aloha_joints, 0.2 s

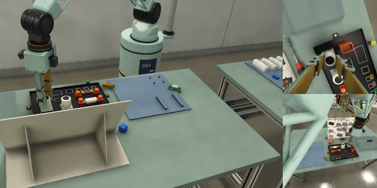R joints 51 47 77 0 56 69, 615 -714 878, 0 0 -100, -87 49 0, 40. Torso joints 5. Base. Camera 1671 -789 1617, -74 37 -56, 38 92 10
[0.884, 0.824, 1.340, -0.001, 0.975, 1.204, 0.23, 0.005, 0.000, 0.000, 0.000]

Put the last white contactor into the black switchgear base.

[0.883, 0.829, 1.348, 0.000, 0.962, 1.204, 0.01, 0.005, 0.000, 0.000, 0.000]
